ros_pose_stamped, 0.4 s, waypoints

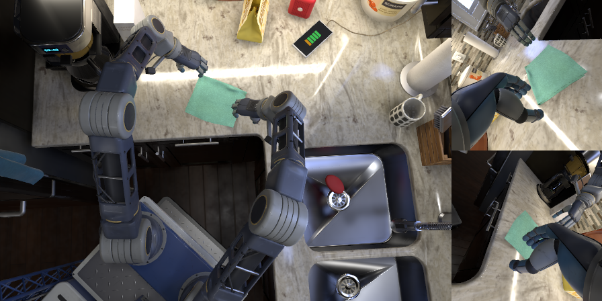R 695 139 986, 0 -1 -100, -31 95 0, 45, tips 13 10 104, 18 68 106, 3 68 105, -11 69 102. L 691 369 992, -1 0 -100, -51 86 1, 45, tips 12 -11 104, 18 -68 105, 3 -69 105, -11 -69 102. Camera 414 -28 2110, 14 13 -98, 67 -75 0
right_pose: {position: {x: 0.6948, y: 0.1392, z: 0.9856}, orientation: {x: 0.158, y: -0.987, z: 0.002, w: 0.002}}
right_gripper: {position: 0.0454}
right_thumb: {thumb_x: 0.0126, thumb_y: 0.0101, thumb_z: 0.1044}
right_index: {index_x: 0.0176, index_y: 0.0682, index_z: 0.1056}
right_middle: {middle_x: 0.0029, middle_y: 0.0680, middle_z: 0.1053}
right_ring: {ring_x: -0.0108, ring_y: 0.0686, ring_z: 0.1022}
left_pose: {position: {x: 0.6915, y: 0.3689, z: 0.9920}, orientation: {x: 0.264, y: -0.965, z: -0.002, w: 0.005}}
left_gripper: {position: 0.0451}
left_thumb: {thumb_x: 0.0122, thumb_y: -0.0107, thumb_z: 0.1043}
left_index: {index_x: 0.0177, index_y: -0.0681, index_z: 0.1049}
left_middle: {middle_x: 0.0030, middle_y: -0.0686, middle_z: 0.1051}
left_ring: {ring_x: -0.0107, ring_y: -0.0687, ring_z: 0.1022}

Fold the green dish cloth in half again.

right_pose: {position: {x: 0.6444, y: 0.2278, z: 0.9567}, orientation: {x: 0.151, y: -0.989, z: 0.003, w: 0.005}}
right_gripper: {position: 0.0441}
right_thumb: {thumb_x: 0.0126, thumb_y: 0.0111, thumb_z: 0.1044}
right_index: {index_x: 0.0176, index_y: 0.0679, index_z: 0.1056}
right_middle: {middle_x: 0.0029, middle_y: 0.0681, middle_z: 0.1052}
right_ring: {ring_x: -0.0108, ring_y: 0.0683, ring_z: 0.1022}
left_pose: {position: {x: 0.7194, y: 0.3049, z: 0.9620}, orientation: {x: 0.229, y: -0.973, z: 0.002, w: 0.004}}
left_gripper: {position: 0.0452}
left_thumb: {thumb_x: 0.0123, thumb_y: -0.0104, thumb_z: 0.1043}
left_index: {index_x: 0.0177, index_y: -0.0677, index_z: 0.1049}
left_middle: {middle_x: 0.0031, middle_y: -0.0682, middle_z: 0.1051}
left_ring: {ring_x: -0.0107, ring_y: -0.0684, ring_z: 0.1022}
